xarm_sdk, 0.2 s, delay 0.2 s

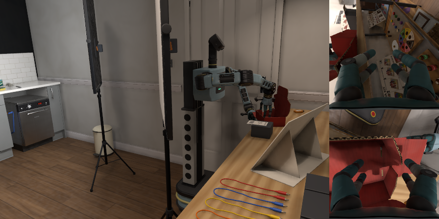R 408 167 868, -13 26 -96, -42 86 29, 86, tips 18 -51 131, 19 51 131, -19 51 131, -19 -51 132. L 320 266 754, 48 -82 -31, -15 27 -95, 35, tips 18 26 131, 19 -26 131, -19 -26 131, -19 25 131. Base. Camera 742 -1769 1392, -52 82 -25, 85 53 -4
right.set_servo_cartesian([408.2, 167.2, 868.3, 163.0, 0.0, -153.9])
right.set_gripper_position(652)
right.move_thumb(18.4, -51.0, 131.3)
right.move_index(18.6, 50.9, 131.2)
right.move_middle(-18.6, 51.2, 131.3)
right.move_ring(-18.6, -51.5, 131.5)
left.set_servo_cartesian([319.7, 266.1, 754.4, -108.0, 0.0, -150.0])
left.set_gripper_position(267)
left.move_thumb(18.4, 25.6, 130.9)
left.move_index(18.6, -25.7, 131.3)
left.move_middle(-18.6, -25.5, 131.2)
left.move_ring(-18.6, 25.1, 131.2)
base.move(0.0, 0.0, 0.0)

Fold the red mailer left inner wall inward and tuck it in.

right.set_servo_cartesian([407.2, 166.7, 851.5, 163.1, 0.0, -154.0])
right.set_gripper_position(655)
right.move_thumb(18.4, -51.2, 131.3)
right.move_index(18.6, 51.3, 131.1)
right.move_middle(-18.6, 51.2, 131.2)
right.move_ring(-18.6, -51.9, 131.5)
left.move_thumb(18.4, 25.7, 130.8)
left.move_index(18.6, -26.0, 131.4)
left.move_middle(-18.6, -25.4, 131.2)
left.move_ring(-18.6, 25.2, 131.2)
base.move(0.1, 0.1, 0.0)
